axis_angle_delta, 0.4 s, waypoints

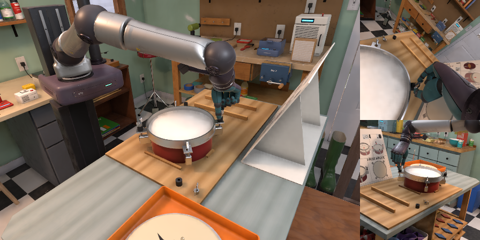R 641 215 110, 0 0 -100, -42 91 0, 10, tips 15 29 124, 16 64 125, 6 44 74, -10 40 66, -21 39 59. Base. Camera 1039 -318 469, -64 58 -50, 69 72 -5

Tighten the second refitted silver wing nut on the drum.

position: 0.0 0.0 0.0; rotation: 0.01 -0.01 -1.00 24.4; gripper: 0.0; thumb: 0.2 1.3 -0.3; index: 0.2 -1.4 -0.4; middle: 0.0 0.0 -0.3; ring: -0.1 0.0 -0.3; little: 0.1 0.0 -0.3
base: 0.0 0.0 0.0
